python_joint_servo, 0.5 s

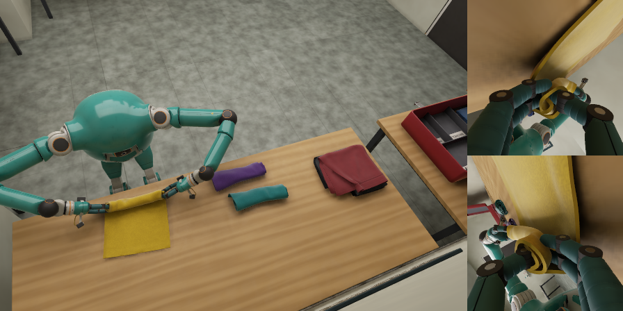R joints 76 97 -44 130 139 -34 143, 430 -103 846, 9 87 -48, -37 -42 -83, 0, tips 0 -10 143, 12 2 144, -12 5 145. L joints 93 96 -63 117 154 -49 146, 450 135 847, -6 -87 -48, 67 -40 63, 0, tips 0 10 143, 12 0 143, -12 -5 145. Torso joints 277. Base. Camera 1097 113 2130, -48 27 -83, 37 92 8
right.servo_j([1.329, 1.686, -0.775, 2.269, 2.431, -0.589, 2.489])
right.gripper.move(0.000)
right.move_thumb(0.000, -0.010, 0.143)
right.move_index(0.012, 0.002, 0.144)
right.move_middle(-0.012, 0.005, 0.145)
left.servo_j([1.617, 1.675, -1.099, 2.045, 2.693, -0.851, 2.547])
left.gripper.move(0.000)
left.move_thumb(0.000, 0.010, 0.143)
left.move_index(0.012, 0.000, 0.143)
left.move_middle(-0.012, -0.005, 0.145)
torso.move(0.277)
base.move(0.000, 0.000, 0.000)

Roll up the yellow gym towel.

right.servo_j([1.506, 1.677, -0.941, 2.260, 2.334, -0.617, 2.916])
right.move_thumb(0.000, 0.011, 0.131)
right.move_index(0.012, -0.014, 0.136)
right.move_middle(-0.012, -0.014, 0.135)
left.servo_j([1.757, 1.649, -1.224, 2.024, 2.604, -0.873, 2.974])
left.move_thumb(0.000, -0.011, 0.131)
left.move_index(0.012, 0.014, 0.135)
left.move_middle(-0.012, 0.014, 0.135)
